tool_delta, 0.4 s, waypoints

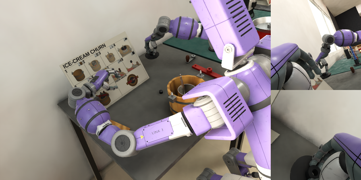R 3 684 1242, 0 100 0, -64 0 77, 22, tips 16 29 124, 24 66 125, 6 66 124, -10 43 56. L -181 615 882, 55 67 51, -24 70 -67, 37, tips 15 -21 124, 24 -72 125, 6 -72 125, -10 -40 66. Base. Camera 1557, -9 61 79, 99 14 0

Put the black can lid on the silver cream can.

R500500500500500500485t502520494i498489497m500490496r500500500 L500500500500500500501t500500500i500500500m500500500r500500500 B447500500
